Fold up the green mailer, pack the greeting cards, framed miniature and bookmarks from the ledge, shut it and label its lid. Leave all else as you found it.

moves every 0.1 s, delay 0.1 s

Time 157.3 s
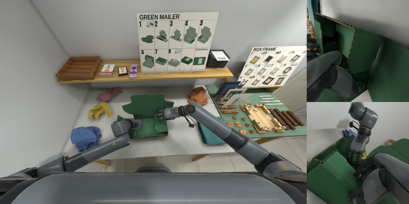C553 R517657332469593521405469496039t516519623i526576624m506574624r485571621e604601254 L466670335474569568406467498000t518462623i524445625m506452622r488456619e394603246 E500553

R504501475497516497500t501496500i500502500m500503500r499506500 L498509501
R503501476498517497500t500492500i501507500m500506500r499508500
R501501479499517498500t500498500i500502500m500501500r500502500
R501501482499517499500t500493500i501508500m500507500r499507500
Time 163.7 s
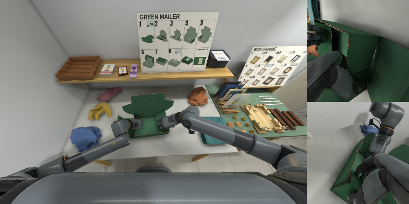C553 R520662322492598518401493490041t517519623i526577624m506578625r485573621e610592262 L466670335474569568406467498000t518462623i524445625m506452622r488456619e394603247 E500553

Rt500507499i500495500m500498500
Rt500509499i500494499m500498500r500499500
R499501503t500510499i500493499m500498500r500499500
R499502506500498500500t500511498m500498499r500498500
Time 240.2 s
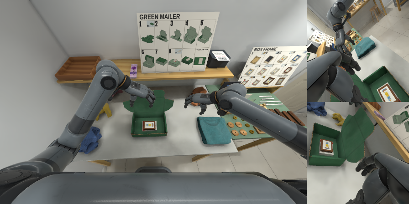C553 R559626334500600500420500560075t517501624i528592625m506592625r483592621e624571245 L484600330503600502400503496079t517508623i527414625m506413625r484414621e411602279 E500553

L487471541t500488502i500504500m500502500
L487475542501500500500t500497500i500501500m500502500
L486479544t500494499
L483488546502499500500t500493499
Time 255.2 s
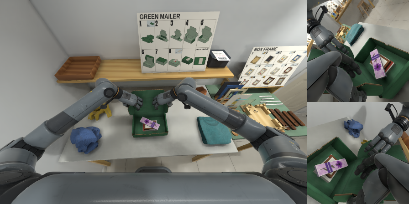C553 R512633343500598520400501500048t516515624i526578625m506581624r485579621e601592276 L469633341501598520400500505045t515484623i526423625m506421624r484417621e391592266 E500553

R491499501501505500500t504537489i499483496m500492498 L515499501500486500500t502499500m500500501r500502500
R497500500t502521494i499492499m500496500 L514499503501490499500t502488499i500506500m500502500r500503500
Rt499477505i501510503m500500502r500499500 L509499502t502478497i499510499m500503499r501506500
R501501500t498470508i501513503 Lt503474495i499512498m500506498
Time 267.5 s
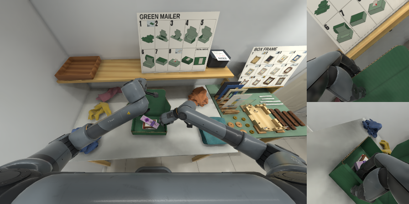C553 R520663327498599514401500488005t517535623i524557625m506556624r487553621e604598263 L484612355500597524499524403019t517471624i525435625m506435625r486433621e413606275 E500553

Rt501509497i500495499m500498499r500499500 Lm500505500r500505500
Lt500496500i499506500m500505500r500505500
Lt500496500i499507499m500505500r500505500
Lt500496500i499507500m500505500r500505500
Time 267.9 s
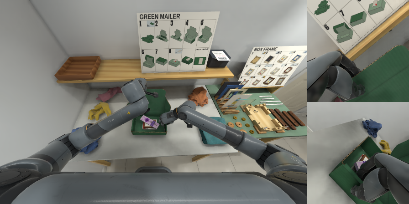C553 R520663328498599514401500488006t517535623i524557625m506556624r487554621e604598263 L484612355500597524499524403008t517466624i524442625m506441625r486439621e413606275 E500553

Lt500496500m500505500r500505500
L500500499502500500500t500495500i500501499m500505500r500506500
L499500498508500500500t501493497i499507497m500501499r501509500
Rt500508498 L499501496515500500500t503479491i499514494m500504497e487501485
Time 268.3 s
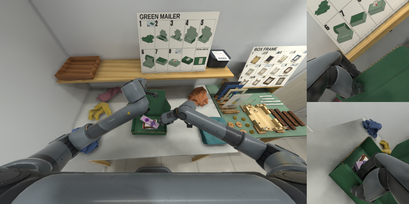C553 R520663327498599514401500488006t517535623i524557625m506556624r487554621e604598263 L484611355500596526499526404001t517464624i524446625m506446625r487445622e412606273 E500553

L499501494518500500500t505467483i498520491m500508495r501507497
L499502493519500500500t505464481i498521490m500508495r501509496
R500500500 L499502492519500499500m500508496
Ri500496499 L499503490519500499500
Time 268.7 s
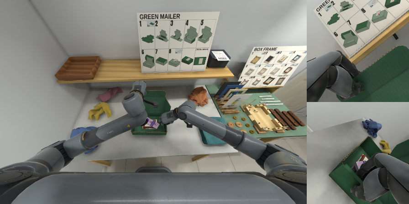C553 R520663328498599514401500488006t516534623i524557625m506556624r487554621e604598263 L484612354500587550499550413000t516462623i524448625m506447623r487447622e407607265 E500553

Rt501507498i500497499m500499500 L499504489520500500500r501509496
L499504489520500500500e491500483
Rt501506498 L499506489520500500500e492499486
L499508490520499500500e494499489
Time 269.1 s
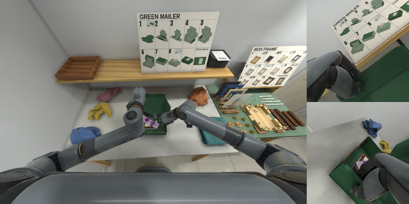C553 R520663328498599514401500488006t517534623i524558625m506556624r487554621e604598263 L484612350501570572499572430000t516462623i524448625m506447624r487447623e403608257 E500553

L499509491520499499500
Ri500496499 L499509491519500499500
Rt501508498 L499511492518500500500
Ri500495498m500498499r500498499 L499512494517500500500t506466482r501510495
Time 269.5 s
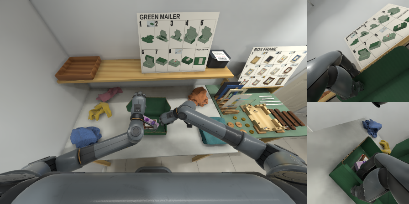C553 R520663328498599514401500488006t517534623i524558625m506556624r487554621e604598264 L484615345501547588499588453000t516461623i524448625m506447624r487447623e402608255 E500553

L499513495517499500500
L498515495517499499500
L499519496517500499500
Rt501509498 L499523498517500499500t505475488i499517492m500506497r501508496
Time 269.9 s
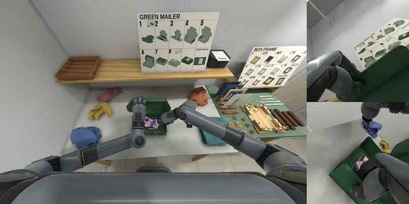C553 R520663328498599514401500488006t517535623i524558625m506556624r487553621e604598264 L484619343501523597500597477000t516461623i524448625m506447624r487447622e405609257 E500553

L499523501515500499500t501491497i500506498m500502499r500503499
L500520503510500500500t500501500i500499500m500499500r500499500
Rt501508497i500496499 L500513503505500500500i500498500m500498500r500498500
Rt500507498r500499499 Lt500501499i500499499m500498500r500497500
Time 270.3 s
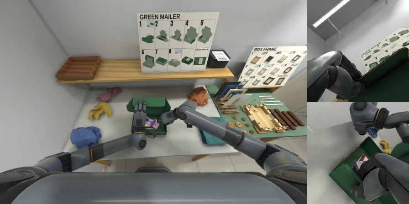C553 R520663328498599514401500488006t517535624i524558625m506556624r487553621e604598263 L484626343502503600499600497001t516463623i524446626m506446624r487446622e411611260 E500553

Rt500506498i500497499m500499499 Lt500502500i500499500m500498500r500498500
Ri500496499 Lt500503500i500499500m500498500r500498500
Rr500499500 Lt500501500i500500499r500498500
Rt501507498i500495499
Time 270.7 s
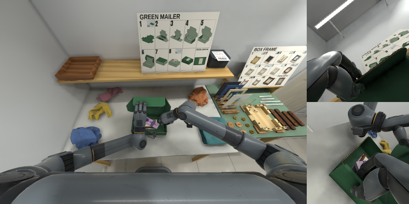C553 R520663328499599514401500488006t517535623i524558625m506556624r487554621e604598263 L484626343502503600500600497007t516465623i524442626m506442624r487442623e411611260 E500553

Rt501508497m500498499 Lm500500499r500500499
Lm500501499
Rt500508498 Lt500503500i500497498m500497499r500495499
Ri500495498 L499498498498499500500t500509501i501490499m500490500r499492498
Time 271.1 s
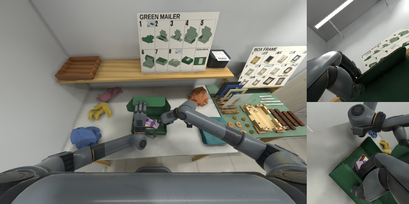C553 R520663328498599514401500488006t517535623i524558625m506556624r487554621e604598263 L484626343502503600500600497008t516465622i525441625m506441624r486441622e411611260 E500553

Rt501510497i500494497r500498499 L500493495496499500500t500504501i501495499m500494500r499492498
R501500499500496500500i500494498 L499486492493499499500t501507501i501492499m500491500r499492499
R502500498500494500500t501509497i500495498 L499480489490500499500m500494500r499494499
R502500499500495500500t501510497i500493498 L499475485486500500500t500510500i501489499m500491500r499493500
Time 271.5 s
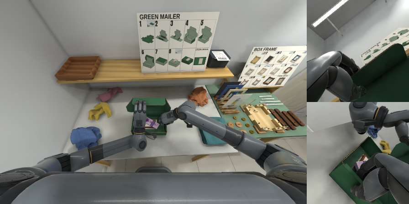C553 R520663327498599514401500485005t517535623i525558625m506556624r487553621e604597264 L484623340501511599500599489025t517472624i526431624m506430624r485430620e406610256 E500553

Rt500508498i500494498r500499500 L499473483483500501500t500505500i500497501m500499501r500499501
Rt500502500i500498500m500499500r500501500 L499474483482500500500t500508500i500496502m500496501r500496501
R500496499t500499500i500501500m500501500 L500475486482499500500t500504500i500500501m500499500r500498501e490496485
R501479497500501500500t500499500i500501500m500502500r500502500 L501474493482498500500t500509500i501494500m500493500r499492500
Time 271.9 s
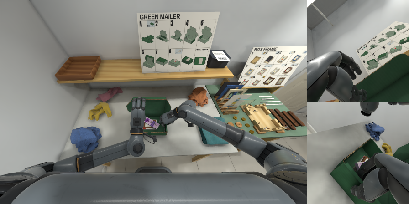C553 R521663327498599513402500482007t517535624i525559625m506556624r487553621e604597265 L484613333501536593500593464040t517480624i526424625m506425625r485425621e399607248 E500553

R503460495500502500500t500501500i500499500m500499500r500499500 L501474501481497500500t500502500i500499500m500499500r500498500
R506456496499507501500t500501500i500499500m500501500r500501500 L500474506482497500500t500506500i501495500m500494500r499494500
R507463498498513502500t500498500i500503500m500503500r500505500 L498476508482498500500t500502500i500499500m500498500r500499500
R508472500497517502500t500491500i501508499m500510500r499511500 L495481512482502501500t500504500i500496500m500496500r500496500e508504512
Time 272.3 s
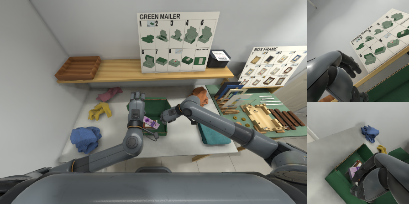C553 R522648326498599513401499489007t517534624i525559625m506557624r487554621e610592262 L484602333498560580501580440050t517486624i527420625m506420625r484419621e404610247 E500553

R508477501496518503500t500498500i500501500m500503501r499506500 L492486516483506502500t500502500i500498500m500499500r500499500e499496517
R507480502497517503500t500495500i500504500m500505501r499508500 L490489518483508502500t500503500i500497500m500498500r500497500e494491518
R507481503497517503500i500502500r500504500 L490491518483508501500m500498500e492489520
R508481503497517503500t500492500i501508500m500508500r499509500 L490492518484509501500i500498500
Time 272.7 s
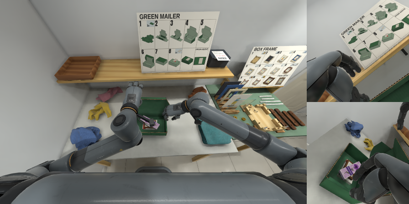C553 R526638326496599509401495515019t517529624i525564625m506564625r486564621e614589256 L481597339503579561494561421056t517489624i527417625m506417625r484417621e402607255 E500553

R508480502497518503500t500499500i500501500m500501500r500501500 L491492518484509502500t500502500m500498500r500498500
R508479503497518502500t500495500i500505500m500505500r500505500 L491494517484510502500i500499500r500499500
R508479503497517502500t500498500i500501500m500501500r500501500 L490496516485511503500t500502500i500498500m500498500r500498500
R507476505498517502500t500492500i501507500m500507500r499507500 L489500513487513504500r500499500
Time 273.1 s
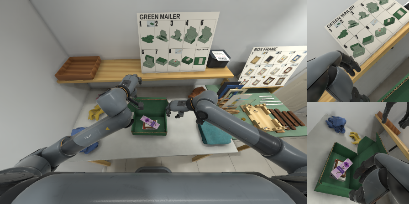C553 R529629327494600506409492541029t517524624i526570625m506569625r485570621e616588251 L477595346508591540480541411059t516491624i527416625m506415625r484415621e398601264 E500553

R504474507499518502500t500498500i500501500m500501500r500501500 L489502510489514504500r500498500
R502471509499518501500t500494500i501505500m500506500r500505500 L488503508490515505500t500501500i500499500m500499500r500499500
R500468512499517500500t500499500i500501500m500501500r500501500 L487504507490515505500t500502500i500499500m500498500r500499500
R499467514500517500500t500493500i501507500m500507500r499507500 L488504507490515505500i500499500r500499500
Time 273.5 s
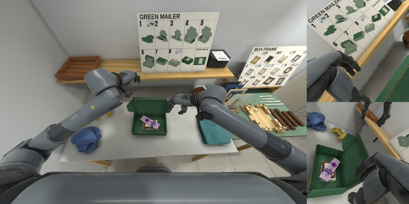C553 R531617330493600505423491564039t517518624i526574625m506574625r485574621e615588252 L472596350507597523458524412062t516492624i527414625m506414625r484414621e392592268 E500553

R498467516500517500500t500499500i500501500m500501500r500501500 L489504508490515505500i500498500r500498500
R494469522499512499500t500494500i501506500m500506500r499506500 L489505508490515506500m500499500
R490472530498506497500t500499500i500501500m500501500r500501500 L488506508491515505500t500502500m500499500
R487483536496496496500t500493500i501507500m500507500r499507500 L489515510491514504500i500499500m500499500
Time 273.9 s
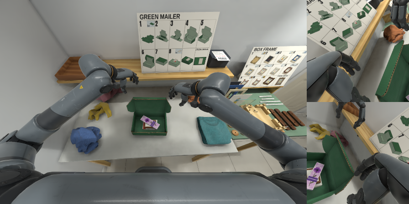C553 R529603339496600506438493578049t517514624i526579625m506579625r485579621e611588266 L467598353502600507438507422065t516494624i527412625m506412625r484412621e389585274 E500553

R483495537495488495500t500498500i500501500m500501500r500501500 L490523511492512504500
R480507537496486496500t500493500i501506500m500506500r499506500 L494517507496507502500
R480514533497489497500t500494500i501507500m500507500r499507500
R487511519499493499500 L500500499500500500500
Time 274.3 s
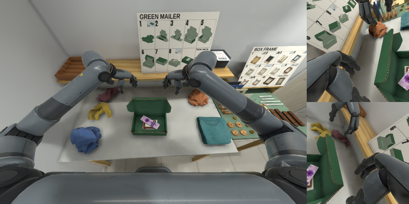C553 R522603354502600498427503568059t517509624i527584625m506584625r484584621e601584284 L463605355499600498427498432067t516495624i527412625m506412625r484412621e390584275 E500553

Ri500503499
R501501499 L502499498
L502499499
hold
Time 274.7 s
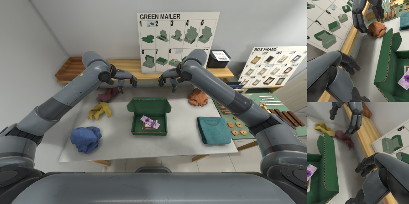C553 R520605358503600498424503565067t517505624i527588625m506589625r484589621e600584286 L463605355498600498427498432067t516495624i527412625m506412625r484412621e390584276 E500553

R500501500
R499501500 L498500501
R498501500
L499500500
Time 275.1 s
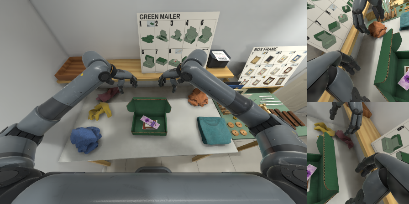C553 R520605357502600498424503565067t517505624i527589624m506589625r484589621e600584285 L463605356498600498427498432067t516495624i527412625m506412625r484412621e390584276 E500553

hold
hold
hold
R500516498499501499500m500499500r500499500 L503518500499502501500t501499500i500501500m500501500
R500533497498501498500t500501500i500499501 L506535500499504502500t501495500i500504500m500502500r500501500
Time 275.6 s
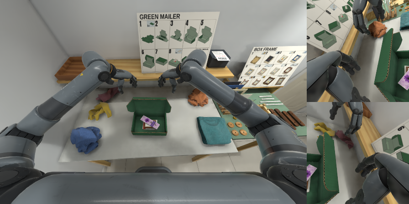C553 R519606358502600498424503565067t517505624i527589624m506589625r484589621e600585285 L463606356498600498427498432067t516495624i527412625m506412625r484412621e391585276 E500553

R500541496498501498500t500504500i500497500 L507542500499505502500t500499500i500501500m500501500
R499539496499501499500t500501500i500498500m500498500r500498500 L506540501499506502500t500494500i500504500m500502500r500502500
R499540496499501498500t500503500i500498500 L506540502499506502500t500501500i500499500m500501500
R500538496498501498500t500510500i500495500m500496499r500497500 L506536501499504502500t500499500i500501500m500502500r500502500
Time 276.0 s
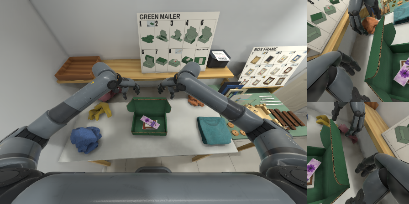C553 R519623356505600495425507566063t517507624i527586625m506587625r484588621e598591281 L466623356495600496422493438061t517491624i527415625m506413625r484413621e394589275 E500553

R496524493t500501500i500499500m500500499 L508522495498499501500t500498500i500502500r500502500
R493509490499502499500t500507500i500494500m500497500r501493500 L509508489499494501500t500499500m500502500
R490500488499507498500t500500499i500498500r500498500 L509500485499488501500t500496500i500505500m500505500r500505500
R490500485500512500500t500503500i500496500m500495500r500496500 L508500484500486500500m500505500
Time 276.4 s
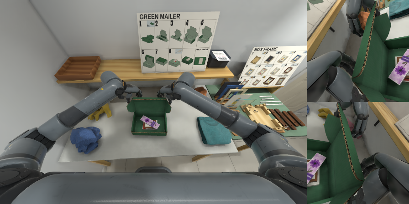C553 R517631352507599493428510568054t516512624i527582625m506585625r484582621e597594279 L469631353493600494425490435058t516491624i527417625m506415625r484415621e396593273 E500553

R494501482505510504500t501502500m500499500r500496500 L504501482504490496500i500502500m500501500r501506500
R499503478509505507500t502515498i499492499m500497499r500495500 L501503479508495493500t502484498i499507499m500502499
R501504476511501509500t503526495i499486498m500494499 L499505478511499491500t503472495i499514498m500505498
R501506477510500509500t503522496i499489498m500495499 L499506479510500491500t503473495i499513498m500506499
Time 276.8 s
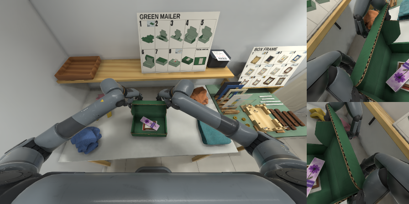C553 R516632345500600501436500577043t516519623i526576624m506581624r485578621e601599267 L470632346500600500433500426046t516483623i526423624m506420624r485421621e392596261 E500553

R499505485506500506500t501490502i501506501m500500501r500502500 L500505487506500494500t501507501i500495501m500500501r500499500
Rt500483502i501508501 L500503496t500516502i501493501
Rt500481502i501509501 Lt500519502i501492501
R500501502t501489500i500503500 Lt501511500i500497500
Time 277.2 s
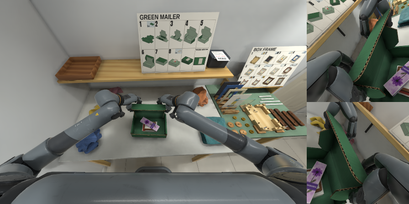C553 R515633341493599508436489576048t516514624i526579625m506579625r485579621e602600262 L470634342507599508433511426048t516485624i526421625m506421624r485421621e391598255 E500553

Ri500499500 Li500501500
Rt501498500
Rt501501500 L501499498t501499500
Rt501504500 L501499498t501497500
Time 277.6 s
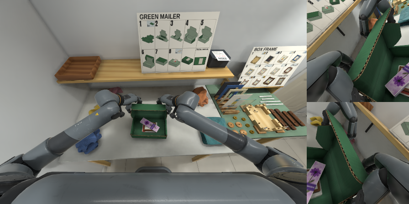C553 R515633341493599508436490576057t517506624i527580625m506579625r484580621e603600261 L470634342507599508433511426056t516493623i527421625m506421625r485421621e390597255 E500553

Rt501505500 Lt501495501
Rt501506500 L501499499t501494501
Rt501507500 Lt502494500
R500500500501500500500t501507500 L501500500501500500500t502494500
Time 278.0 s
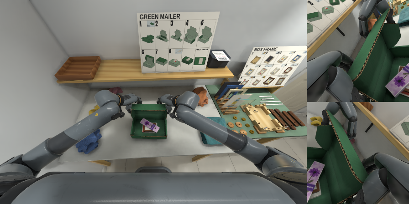C553 R515634340493599508436490576054t517509624i527580625m506579625r484580621e603600261 L471633341507599508433511426053t516491624i526421625m506421625r485421621e390597254 E500553

Rt501507500 Lt502494500
Rt500506500 Lt501494500
Rt500506500
hold
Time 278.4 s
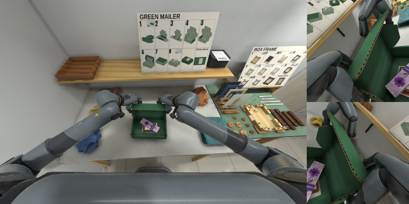C553 R515634341493599508436489576050t517513624i527580625m506579625r484580621e603600261 L471633341508599508433511427050t517487624i526421625m506421625r485421621e390597254 E500553

hold
Lt501496499
hold
R499502497498501498500 L501502498498500502500
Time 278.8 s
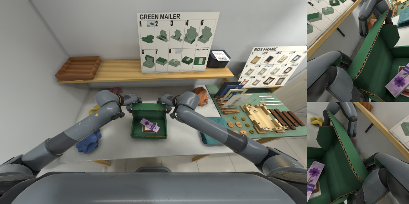C553 R515634341493599508436489576048t516515624i527580625m506579625r484580621e603600261 L471633341508599508433511427049t517486624i526421625m506421625r485421621e390597254 E500553

R499504493495502496500 L501504495496500504500
R499507491498502498500t502502500 L501506492498500502500t502497500
R499510489503501502500 L500509489502500498500
R499512487506500505500t502501500 L499512486506500495500
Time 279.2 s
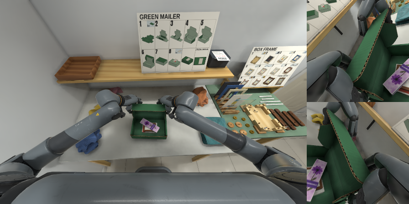C553 R515635338495600506437492577048t516516624i527580625m506580625r484580621e603601258 L471635339506600506433508427048t517484623i527419625m506421625r485421621e390598252 E500553

R500512487508499506500 L498513486508501493500t501499501
R501513488509498507500t502500500i500498500 L498513487508502492500i500502500
R501513488509497507500 L498513488508502492500
R501509491506498505500 L498510492506502495500t501499500
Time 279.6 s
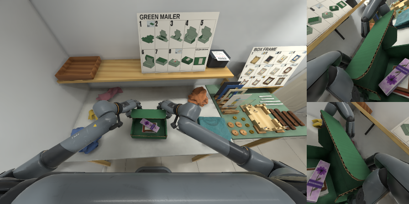C553 R515640333485597517437477574048t517515624i527580625m506580625r484580621e604603246 L470639334516597517433524430048t517485624i527419625m506421625r485421621e389598239 E500553

L499506496i500503500
Rt500500499i500498499
R500502501500500500500 Lt500499500i500503499
hold
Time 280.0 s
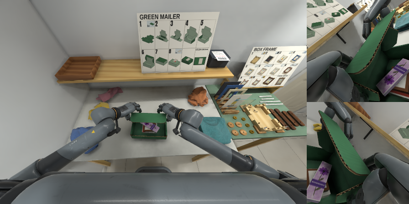C553 R515641332482596521437472573049t518514623i526579624m506580625r484580621e605603243 L470641333520596521433528432048t517485624i527420625m506421625r485421621e388598237 E500553

Rt500501500i500499500 Lt500500499
hold
Li500503500
Lt500499500
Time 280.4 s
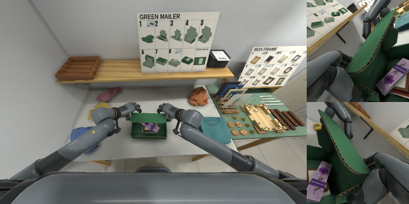C553 R515642332482596521437472573049t517514623i526579624m506580625r484580621e604603243 L470641333519596520433528432049t517486623i527420624m506421625r485421621e388598237 E500553

Rt500501501
R500502497502499502500i500499501 L500502497501501498500
R500506492505498505500 L499506492504502495500i500503501
R500509488507497506500 L499509488507504493500t501498501
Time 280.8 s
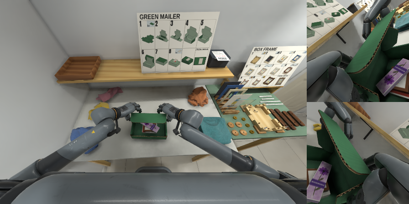C553 R515642331480595523437470571049t517513624i526579625m506580625r484580621e605603239 L470642332522595522433531433050t516487623i527421624m506421625r485421621e388597235 E500553

R500510488508496507500t500502500 L498511488507505493500
R500511491507494507500t500501500i500501500m500501500r500501500 L498512491506505493500t501499501i500501500m500499500r500499500
R501511495506493505500 L498512495505506494500
R502509497504494504500 L498509497504506496500t501499500m500499500r500499500
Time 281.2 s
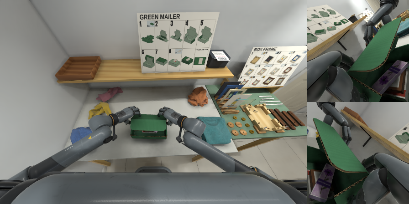C553 R515646327469590531436456563050t516513624i527580625m506580625r484580621e606601234 L470646328533590529432544441050t516487624i526421625m506420625r484420621e383591234 E500553

Rt501500500 L498505499i500500499
L499502500500501499500
Ri500499500 Lt501499499
Ri500499499 Li500501500
